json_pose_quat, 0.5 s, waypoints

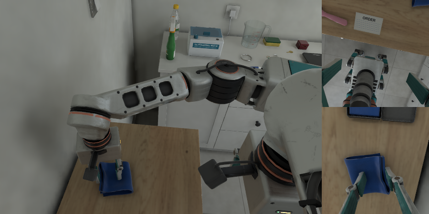R 717 -167 940, -1 0 -100, 96 28 -1, 47. L 419 -18 1136, 0 0 -100, 0 -100 0, 144. Camera 563 139 1551, 3 -70 -71, -100 -8 4
{"right": {"position": [0.717, -0.167, 0.940], "rotation": [0.004, -0.599, -0.801, 0.003], "gripper": 0.047}, "left": {"position": [0.419, -0.018, 1.136], "rotation": [0.001, 1.000, 0.001, -0.001], "gripper": 0.144}}

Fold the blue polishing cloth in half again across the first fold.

{"right": {"position": [0.722, -0.173, 0.962], "rotation": [0.000, -0.599, -0.801, 0.000], "gripper": 0.051}, "left": {"position": [0.418, -0.018, 1.136]}}
